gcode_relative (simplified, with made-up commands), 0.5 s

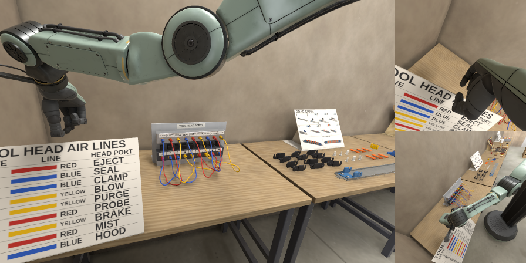R 827 115 285, -4 5 -100, 65 -76 -7, 10, tips 22 36 128, 23 77 131, 8 53 89, -13 49 80. Base. Camera 263 386 491, 41 -85 -32, -89 -45 6

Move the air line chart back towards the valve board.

G91 G1 X-3.2 Y3.9 Z-14.9 A0.0 B0.0 C0.5 S9.5
